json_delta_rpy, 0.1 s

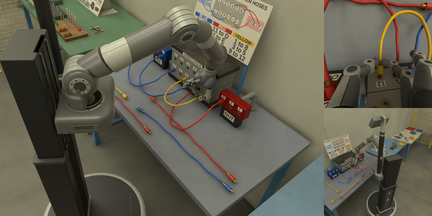R 592 277 86, -12 9 -99, -45 88 14, 5, tips 0 -9 176, 30 95 176, 0 19 176, -30 94 177. Base. Camera 228 -830 1026, 11 73 -67, 99 -11 5

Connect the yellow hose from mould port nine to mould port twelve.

{"arm": {"position": {"x": 1.3, "y": 0.8, "z": -0.3}, "rotation": {"roll": 0.9, "pitch": -1.8, "yaw": 0.4}, "grip": 0.00, "thumb": {"thumb_x": 0.0, "thumb_y": 2.5, "thumb_z": -1.5}, "middle": {"middle_x": 0.0, "middle_y": -4.2, "middle_z": -1.7}}}
